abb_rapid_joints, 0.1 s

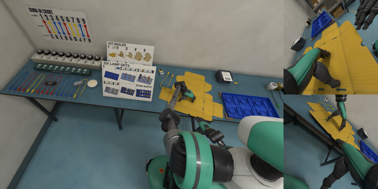R joints -11 13 -42 125 -25 -78 41, 317 -23 821, 1 0 -100, 100 4 1, 96, tips 15 -37 106, 26 139 101, 4 148 107, -17 141 102, -37 121 87. L joints 52 6 -35 43 67 -71 -74, 572 40 815, 1 -2 -100, -9 100 -2, 96, tips 16 9 122, 21 -106 124, 4 -107 125, -13 -107 122, -28 -104 102. Torso joints 313. Base. Camera -78 386 1746, 58 4 -82, 13 -99 5
T_ROB_R: MoveAbsJ [-10.7,12.6,-42.4,125.4,-25.1,-77.7,40.7], vmax, fine, tool0;
T_ROB_R: g_MoveTo 96.0;
T_ROB_R: Set_thumb [15.5,-36.9,106.0];
T_ROB_R: Set_index [25.5,139.2,101.4];
T_ROB_R: Set_middle [4.3,147.9,107.1];
T_ROB_R: Set_ring [-16.6,140.9,101.7];
T_ROB_R: Set_little [-36.9,120.9,87.4];
T_ROB_L: MoveAbsJ [52.4,6.5,-35.4,43.0,66.7,-71.5,-74.2], vmax, fine, tool0;
T_ROB_L: g_MoveTo 96.0;
T_ROB_L: Set_thumb [15.9,8.5,122.3];
T_ROB_L: Set_index [21.1,-105.7,124.2];
T_ROB_L: Set_middle [4.1,-106.8,125.1];
T_ROB_L: Set_ring [-12.6,-106.9,121.5];
T_ROB_L: Set_little [-28.1,-104.4,102.2];
Set_torso [313.4];
Set_base [0.0,0.0,0.0];

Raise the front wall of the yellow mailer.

T_ROB_R: MoveAbsJ [-12.2,13.9,-45.7,124.4,-29.1,-72.3,42.9], vmax, fine, tool0;
T_ROB_R: Set_thumb [15.3,-36.7,106.4];
T_ROB_R: Set_index [25.9,139.3,101.2];
T_ROB_R: Set_middle [4.2,148.0,106.7];
T_ROB_R: Set_little [-36.8,120.9,87.4];
T_ROB_L: MoveAbsJ [52.5,6.8,-35.8,43.6,66.1,-72.2,-73.1], vmax, fine, tool0;
T_ROB_L: g_MoveTo 95.1;
T_ROB_L: Set_thumb [17.1,7.7,123.4];
T_ROB_L: Set_middle [4.9,-99.2,127.1];
